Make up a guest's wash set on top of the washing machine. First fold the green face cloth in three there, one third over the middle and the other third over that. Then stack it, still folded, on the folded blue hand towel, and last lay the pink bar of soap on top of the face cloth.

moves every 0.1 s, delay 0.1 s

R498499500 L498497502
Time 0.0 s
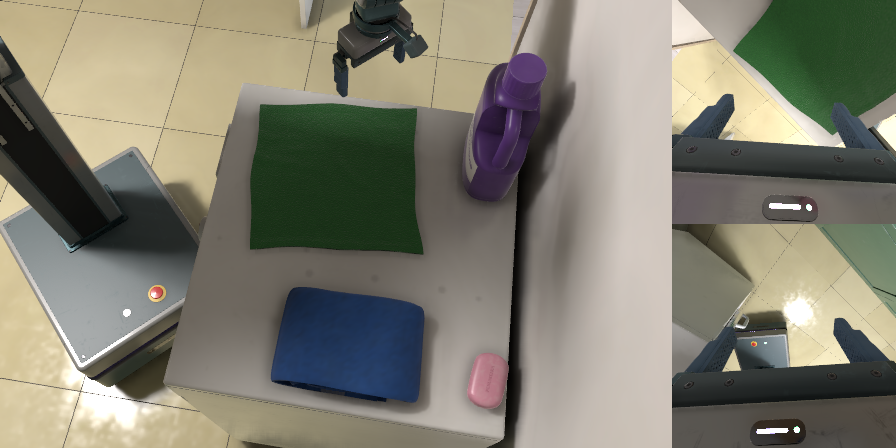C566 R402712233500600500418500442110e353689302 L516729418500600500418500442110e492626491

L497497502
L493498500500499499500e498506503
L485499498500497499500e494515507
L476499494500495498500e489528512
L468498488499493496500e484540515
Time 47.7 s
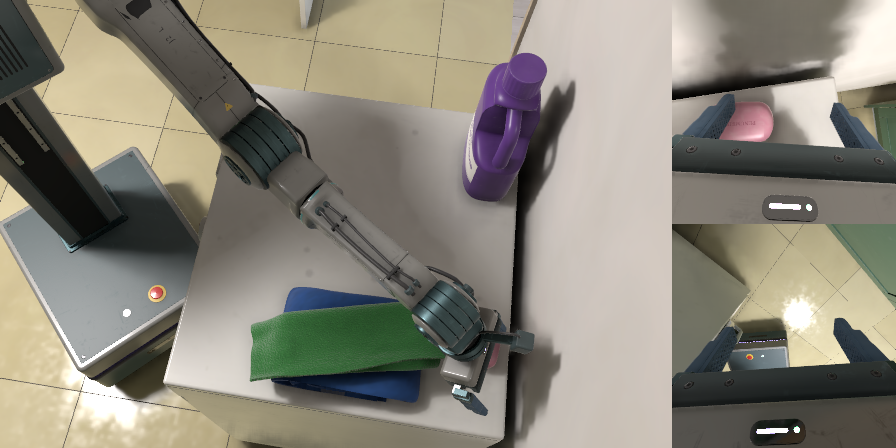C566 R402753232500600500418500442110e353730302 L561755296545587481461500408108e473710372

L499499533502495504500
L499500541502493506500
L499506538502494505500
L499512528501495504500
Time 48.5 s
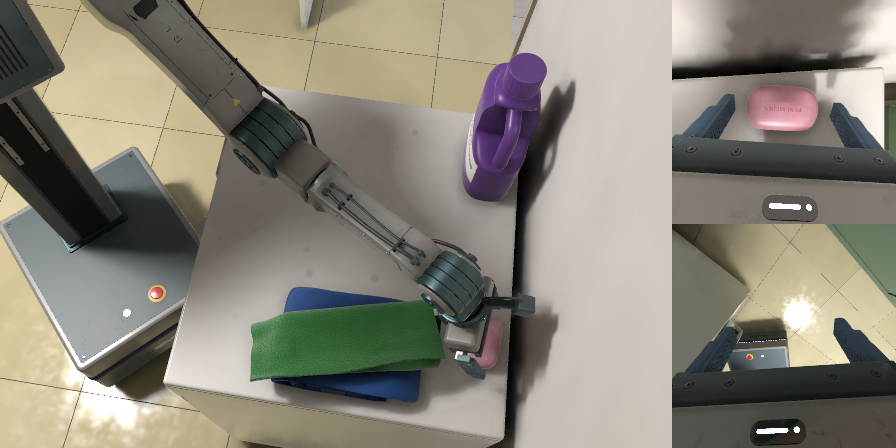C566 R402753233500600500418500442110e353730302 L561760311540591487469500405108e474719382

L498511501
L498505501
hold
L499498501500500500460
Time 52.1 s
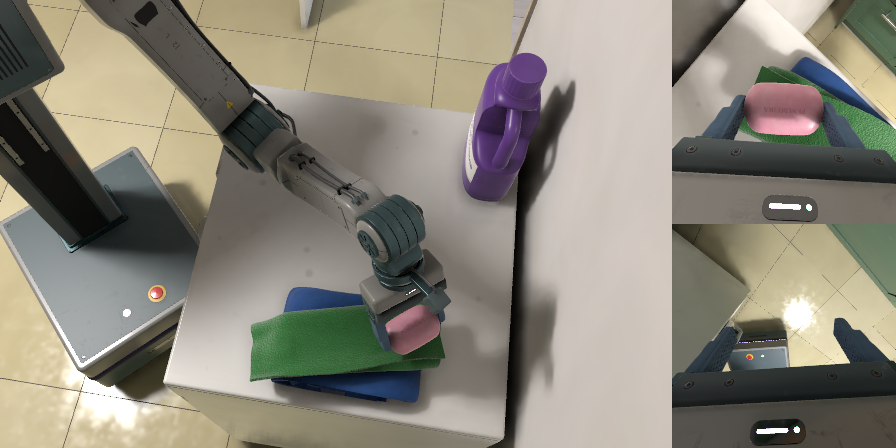C566 R402753233500600500418500442110e353730302 L528741310519591462410500457083e468734392

L461497499500524501500
L463498499500524500500
L468500500500520500500
L472504500500516500500
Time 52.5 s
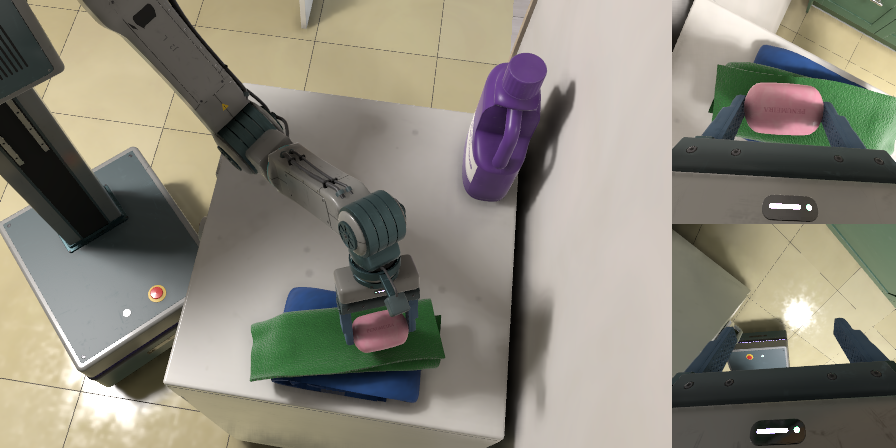C566 R402753232500600500418500442110e353730302 L516740309507591458402500483083e465737394

L476508500500510500500
L478513500
L481517500
L485519500
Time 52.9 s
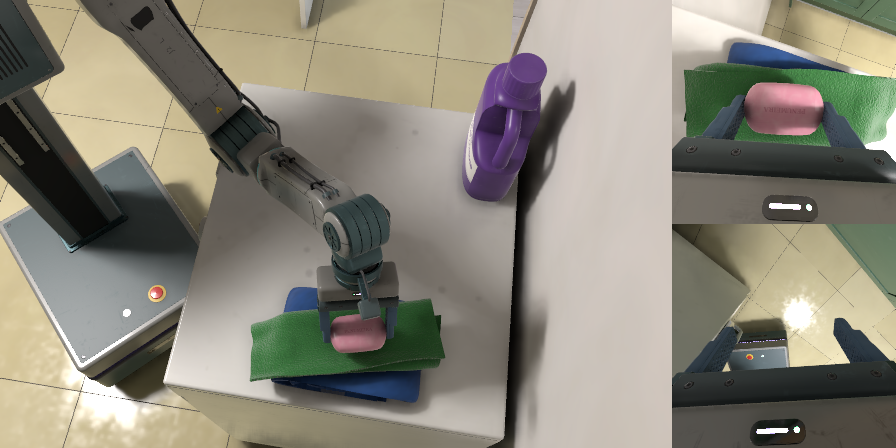C566 R402753232500600500418500442110e353730302 L508744309503591458400500494083e461740394

L491513500
hold
L498501501
hold
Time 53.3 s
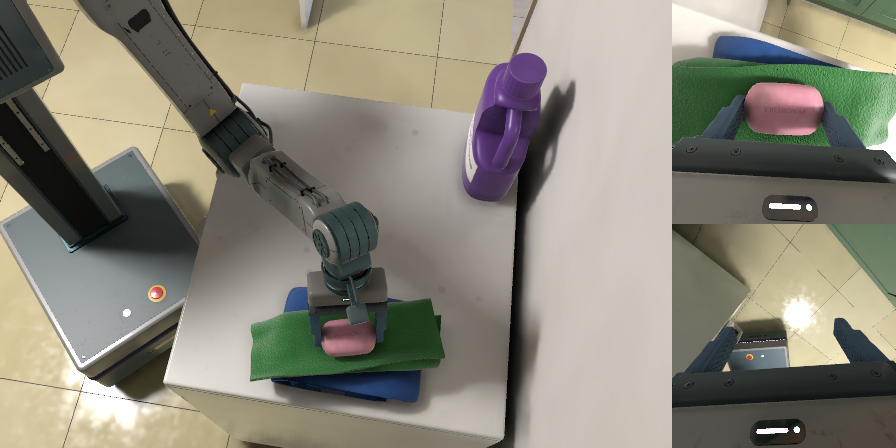C566 R402753232500600500418500442110e353730302 L505748309503591458400500494083e457743395

hold
hold
L499499501500500500515
L499498501
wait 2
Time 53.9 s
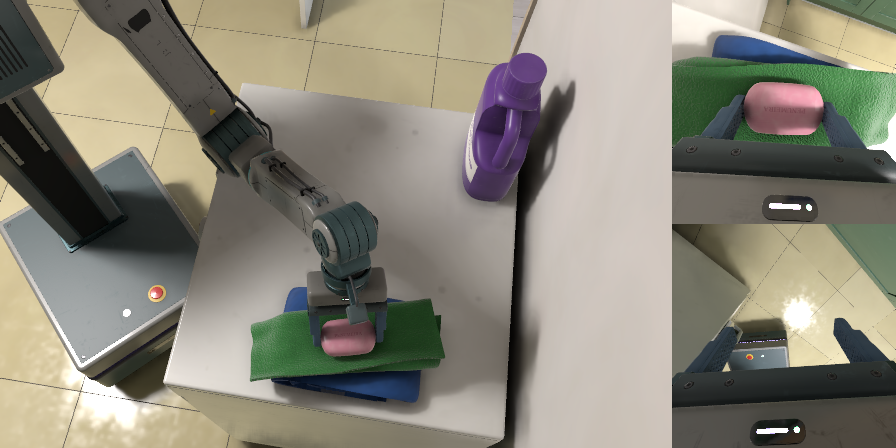C566 R402753232500600500418500442110e353730302 L505748309503591458400500494095e457743396

hold
hold
L499498500500500500512
L499497500
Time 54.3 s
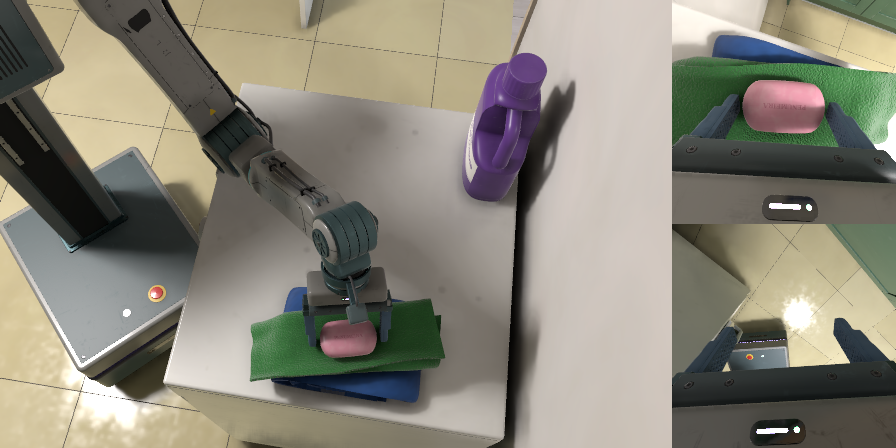C566 R402753232500600500418500442110e353730302 L505748309503591458400500494108e457743396

L499496500
L499494501
L499489502499500500500
L499481505497500500500
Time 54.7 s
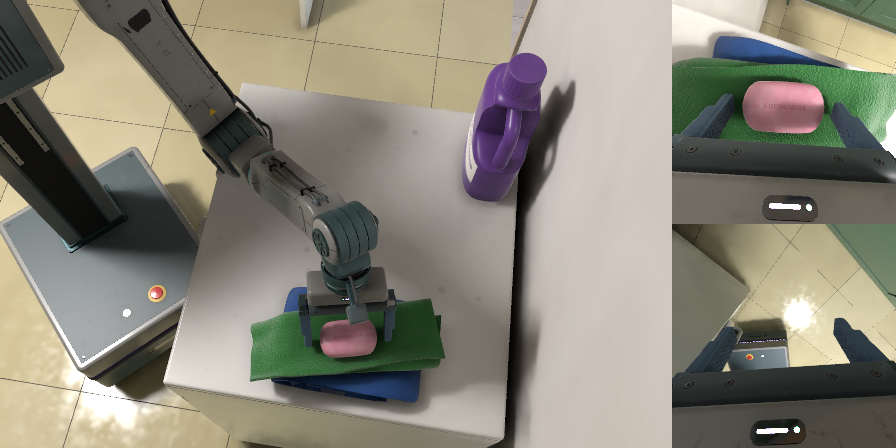C566 R402753232500600500418500442110e353730302 L505747309502591458400500494110e457743395

L499471507494500499500
L499461510492500499500
L498454512491500499500
L498450513491500500500
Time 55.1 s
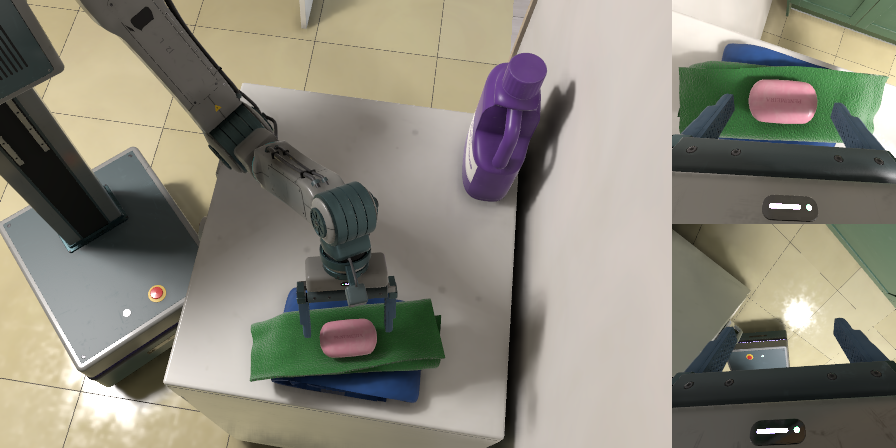C566 R402753232500600500418500442110e353730302 L505738311503588452400500494110e460742397

L498454512491500500500
L499461510492500500500
L499473507
L499484504497501500500
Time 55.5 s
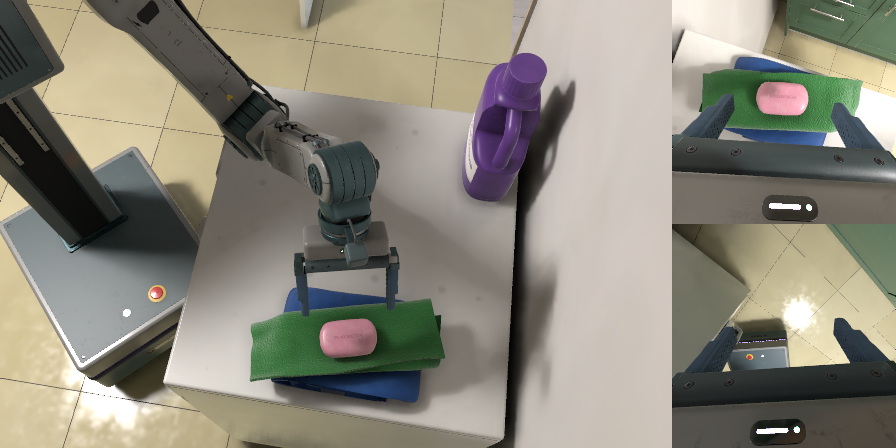C566 R402753233500600500418500442110e353730302 L505724315503583444400500494110e466740401

hold
hold
hold
L499498501
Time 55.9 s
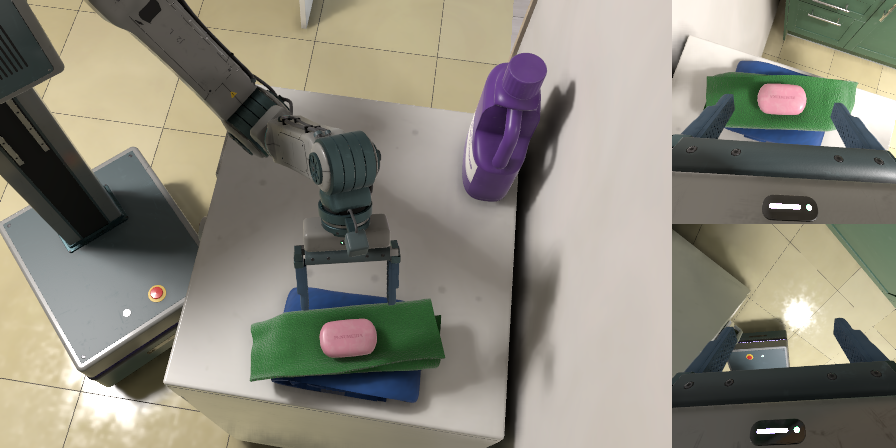C566 R402753232500600500418500442110e353730302 L505722315503582443400500495110e468739402

hold
hold
hold
hold
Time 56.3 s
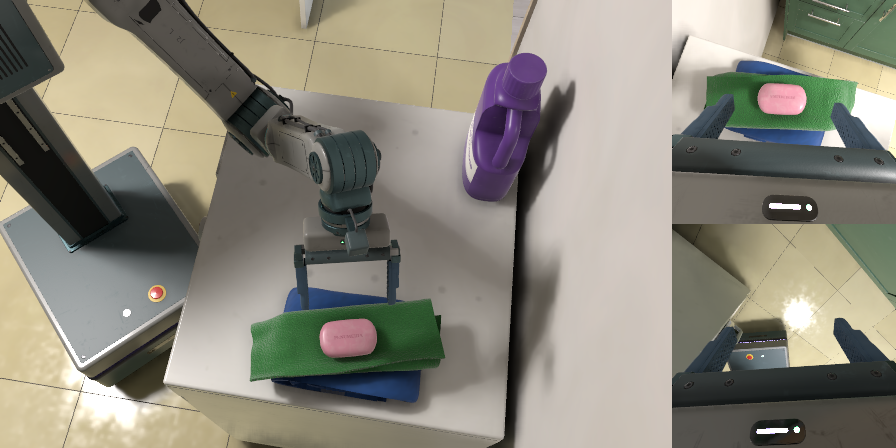C566 R402753233500600500418500442110e353730302 L505722315503582443400500495110e468739402

hold
